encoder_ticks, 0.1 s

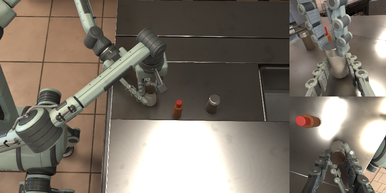R joints 127 3 -118 53 -46 95 123, 619 2 92, 0 0 -100, -98 -17 0, 32. L joints 108 51 -106 123 -149 29 74, 612 7 45, 71 -64 -29, -67 -74 0, 35. Torso joints 243. Camera 616 -558 1182, -1 44 -90, 100 2 0
3497,2083,703,2655,1528,3128,3444,32,3280,2626,842,3445,352,2373,2886,35,243

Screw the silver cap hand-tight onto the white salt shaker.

3498,2082,703,2653,1529,3130,3449,54,3274,2623,849,3450,344,2393,2897,25,243
